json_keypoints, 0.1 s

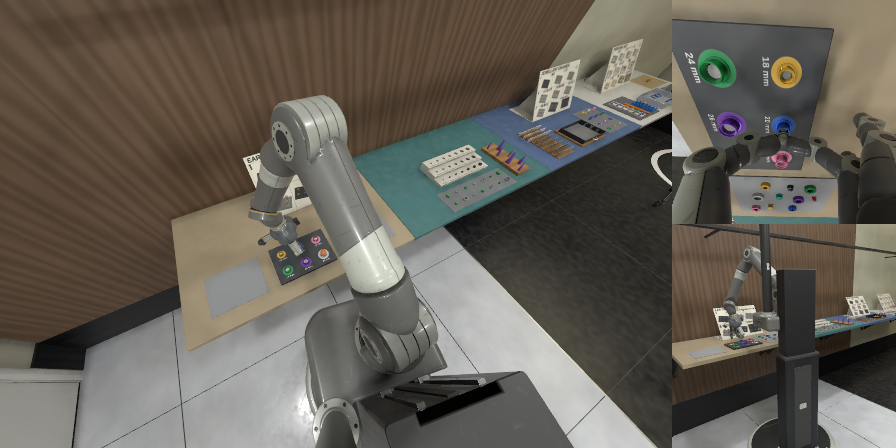R 512 164 52, 6 -24 -97, 98 19 1, 6, tips 0 -16 158, 30 98 175, 0 13 160, -30 95 177. Base. Camera 10 137 870, 55 -16 -82, -28 -96 0
{"arm": {"points": [505.0, 193.0, 168.3, 499.4, 161.6, 51.9, 524.7, 166.5, 52.2], "thumb": [0.0, -16.3, 157.7], "index": [30.3, 98.3, 175.2], "middle": [0.0, 12.7, 159.9], "ring": [-30.3, 94.5, 176.6]}, "base": [0.0, 0.0, 0.000]}

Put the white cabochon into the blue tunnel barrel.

{"arm": {"points": [505.6, 187.9, 164.4, 503.1, 158.0, 47.8, 522.7, 161.8, 48.1], "thumb": [0.0, -12.4, 155.6], "index": [30.3, 97.9, 175.4], "middle": [0.0, 6.7, 156.9], "ring": [-30.3, 94.4, 176.7]}}
